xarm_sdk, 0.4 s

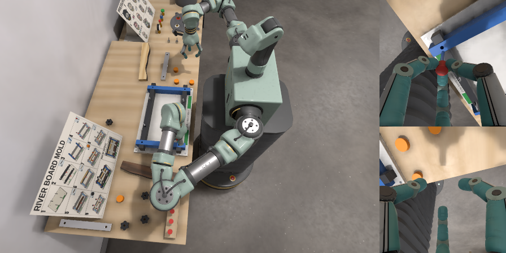R 293 -357 165, 0 0 -100, -72 -70 0, 56, tips 0 -36 146, 31 18 147, -31 18 146. L 320 179 150, 0 0 -100, 100 0 0, 13, tips 0 14 145, 13 -8 146, -13 -7 146. Base. Camera 228 521 1002, 4 -43 -90, -100 -7 -1
right.set_servo_cartesian([292.6, -357.2, 164.7, -179.7, 0.1, -45.7])
right.set_gripper_position(335)
right.move_thumb(0.0, -36.4, 146.2)
right.move_index(30.8, 17.9, 146.6)
right.move_middle(-31.0, 18.1, 146.3)
left.set_servo_cartesian([320.2, 179.0, 149.9, 179.9, 0.1, 89.9])
left.set_gripper_position(79)
left.move_thumb(0.0, 13.6, 145.5)
left.move_index(13.3, -8.0, 145.8)
left.move_middle(-12.5, -7.5, 146.0)
base.move(0.0, 0.0, 0.0)

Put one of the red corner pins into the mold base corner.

right.set_servo_cartesian([292.8, -357.1, 164.6, -179.8, 0.1, -45.7])
right.set_gripper_position(332)
right.move_thumb(0.0, -36.2, 146.2)
right.move_index(30.8, 17.8, 146.2)
right.move_middle(-30.8, 17.8, 146.2)
left.set_servo_cartesian([319.5, 181.5, 136.7, 180.3, -1.5, 89.9])
left.set_gripper_position(60)
left.move_thumb(0.0, -6.4, 133.5)
left.move_index(-13.6, 7.9, 125.9)
left.move_middle(14.4, 8.6, 126.0)
